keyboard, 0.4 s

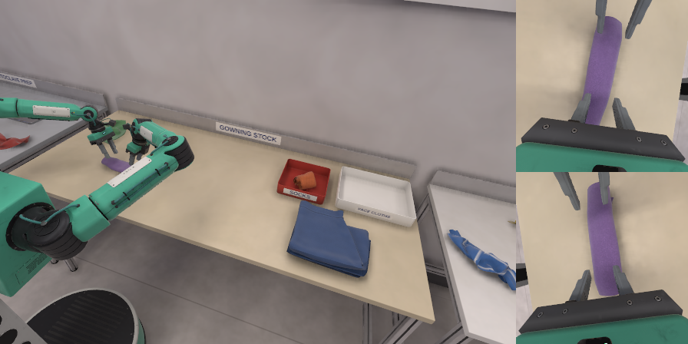R -539 816 1064, -37 93 2, 31 10 94, 42. L -672 815 1110, 31 93 -19, -31 -9 -94, 42. Base. Camera 901, 4 62 78, 100 -7 0

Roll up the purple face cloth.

R> d7 f14 w21 k14 j4 z11 L> d7 f14 w21 k14 j4 z12
